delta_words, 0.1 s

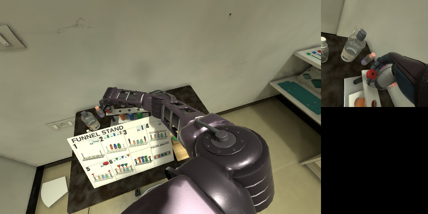R -309 608 443, 0 100 0, -81 0 58, 22, tips 13 21 104, 20 57 105, 5 56 104, -8 34 54, -18 33 49. Base. Head -42 52. Camera 741, 0 79 61, 100 0 0

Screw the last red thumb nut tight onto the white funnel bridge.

R left 1 cw 24 close 17t502521493i499491498m499492497r500500497l500500498 B500500500 E500500
